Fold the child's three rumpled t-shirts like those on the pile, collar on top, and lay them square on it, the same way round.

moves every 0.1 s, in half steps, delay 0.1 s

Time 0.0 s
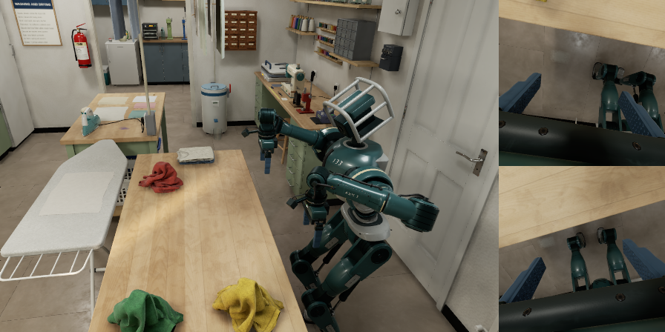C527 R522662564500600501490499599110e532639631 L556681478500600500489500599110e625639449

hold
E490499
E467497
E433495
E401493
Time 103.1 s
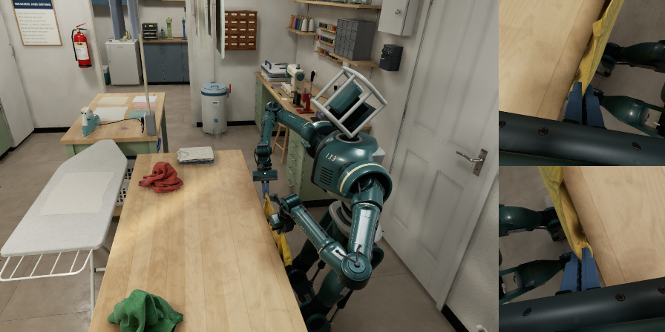C527 R524712579506590456400508501003e536637672 L534711519492590544594492533002e582680435

R455516493494500501500 L454512495504500503500
R453510489494504499500 L453508493504496501500
R453506489496506497500 L453506493504494499500
R453504491496508497500e482500483 L455504493504494499500
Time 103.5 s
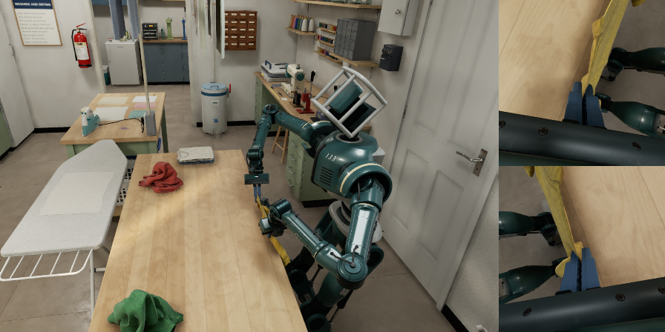C527 R515715577506588453400507501003e533640669 L525714517490588546594493533002e579682437

R453504493496508497500 L453502491504494499500e484506510
R453506493496506497500e486506484 L453504491504492499500
R455506493497506495500 L455502491504492499500
R453500493496508497500 L455498491504492499500
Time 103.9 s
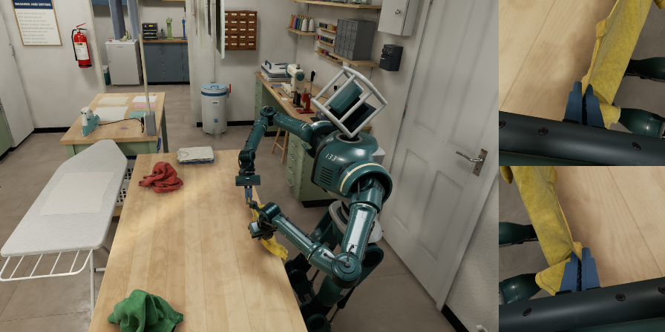C527 R505717575505587451401510506003e529641666 L515715515489587548592490538002e575684439

R453502493496508497500 L455500491504492499500
R451504493496506497500 L455504493504494499500
R451504493496506497500 L451504493504494499500
R450504495496508497500e483508481 L449504492504492499500
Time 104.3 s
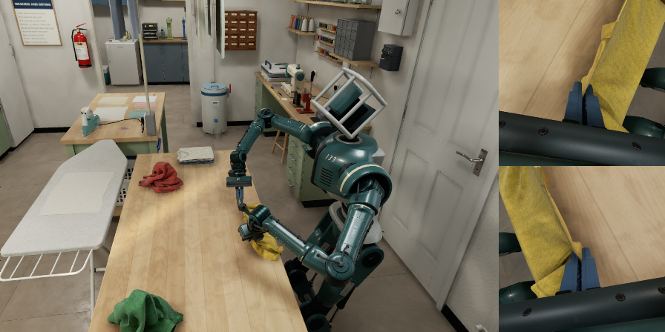C527 R495717573505585448401512511003e526643662 L505715513488585551590488542002e571685442

R450504495496510497500 L448504494504490499500
R451502493496512499500 L450504495504488501500
R451502491494514499500 L450504495506486501500
R451498491494516499500 L449498492506484501500
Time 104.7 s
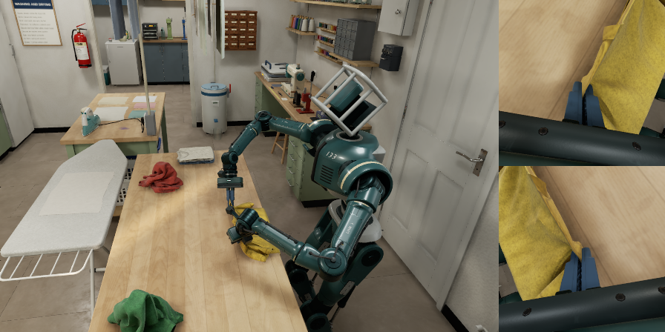C527 R484718571503584446402514517003e523645658 L494716512486584553587485547002e567684446

R451500493494516497500 L451500493506484501500
R448502494494518497500e489506480 L449500490506482501500
R448502494494518499500 L449500492506482499500
R450500497494518499500 L451500493506482499500
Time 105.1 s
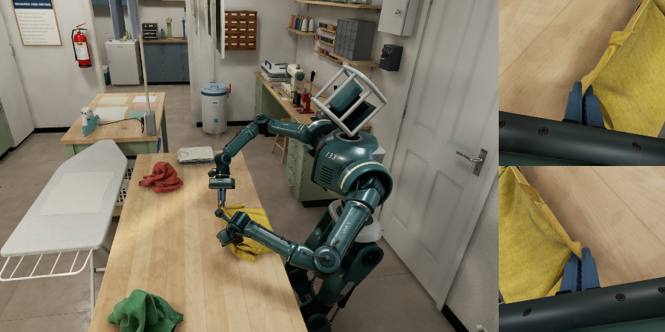C527 R474718569498582442405517527003e520648655 L484716510479581554581483556002e563685449

R452500497494516499500 L450498495506482501500
R450504495494516499500 L451502493506482501500
R449502490494518499500 L448504494506484501500
R449502492494518497500e488508474 L448506494506484501500
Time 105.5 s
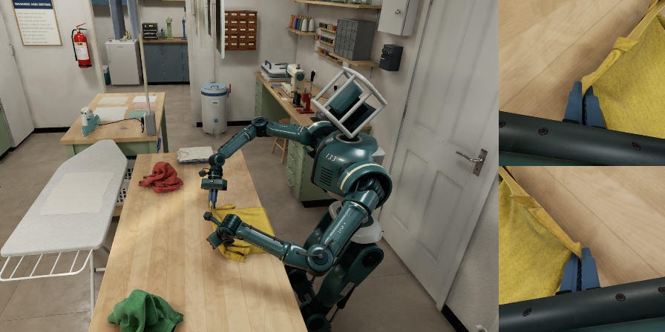C527 R463718568492579439409519538003e518651651 L473716509472579555573480565002e558686453

R451502493494518497500 L453504493506482501500
R453506493494518499500 L455504493506482501500
R453510493494520499500 L455506493504480501500
R447508490494520499500 L449504492504480501500
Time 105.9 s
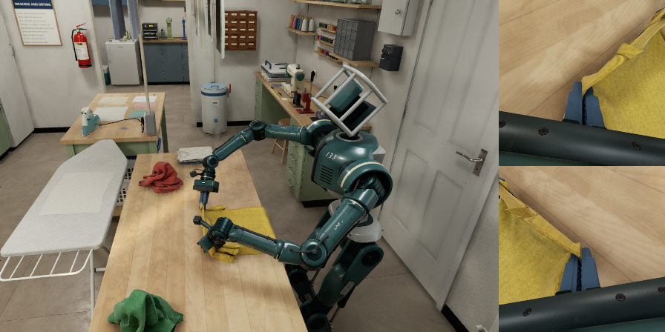C527 R453719566485577438415523548003e516653645 L463718507466576555565477573002e554685458

R449508492496520499500 L449508492506480501500
R451508493496520499500 L447510490506480501500
R451510493496520499500 L449510488506480501500
R449512492494520501500e488514460 L451510489504480501500e477496521
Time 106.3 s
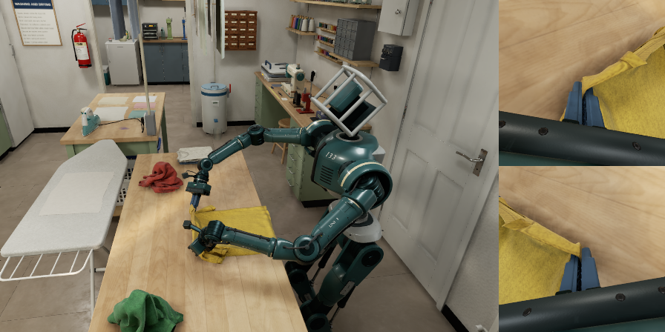C527 R442721564477575438423526559003e514657638 L452719505458574552554474580002e549684464

R449510490494520501500 L453512491504480501500
R451506493496520499500 L455510491504480501500
R458504494496516499500 L460508494504484503500
R468508497496512499500 L469508493504486503500
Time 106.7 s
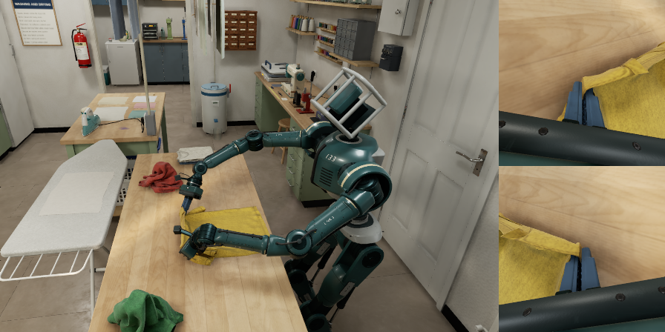C527 R431723561469572439433528568003e512660629 L442721503450572548542472586002e544683469

R478506499498510500500 L477506494502490500500
R486502500 L484502496502494500500
hold
hold
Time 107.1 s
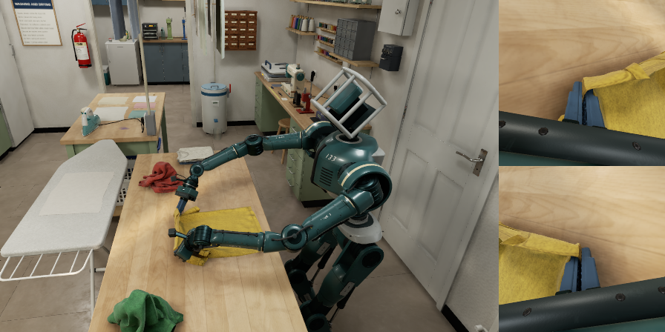C527 R426724561465572440437530572003e511663623 L436723502447571546537470588002e541681474

hold
hold
R500500500498502500500 L500500500502498498500
R500498502496504497500 L498498500
R500498502493504495500 L498496500507496497500
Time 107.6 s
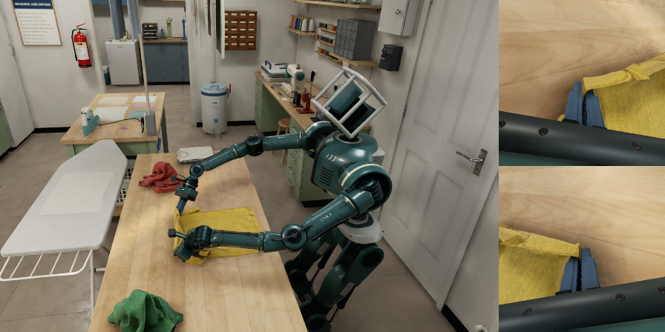C527 R426724561464571440438530572003e511663623 L436723502446571546536469588002e541681474

R500496502489506492500 L500494500511494496500
R502496502487508490500 L500494500515492494500
R499492504484510487500 L500494498519490493500
R499492504482510487500 L500494498521490493500
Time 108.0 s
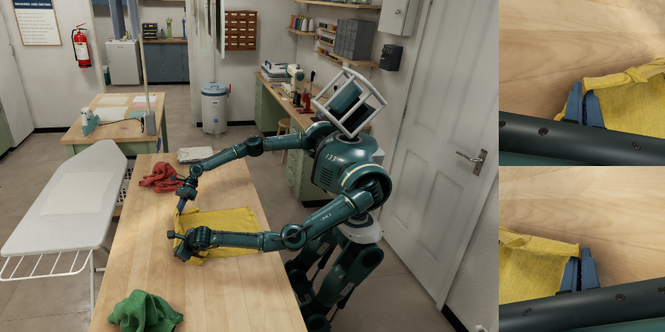C527 R426723561466569436442538572003e511664623 L436722502447569549532462587002e541681474

R500492502482510487500 L501494496521488493500
R502494502484510487500 L501494496520488491500
R499492504484512485500 L501494496520490491500
R499492504482512485500e505518505 L500492498521490493500
